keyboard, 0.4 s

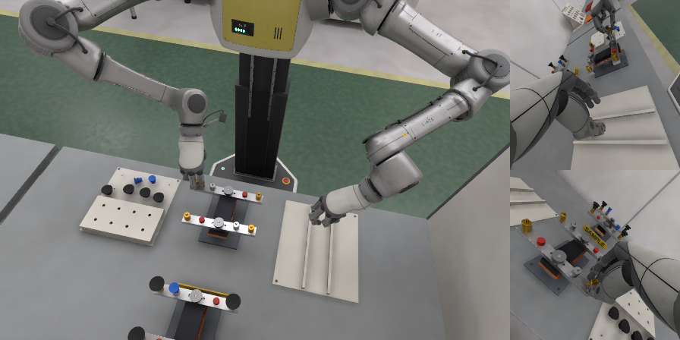R -127 745 510, -1 100 -2, 0 -2 -100, 9, tips 16 37 134, 25 62 135, 6 63 135, -11 47 60. L 240 726 388, 0 100 0, 98 0 18, 40, tips 14 -23 134, 26 -79 135, 7 -79 135, -11 -43 71. Base. Camera 860, 4 80 60, 100 -5 0

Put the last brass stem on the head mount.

R> f7 s1 x9 thumb -1 -1 0
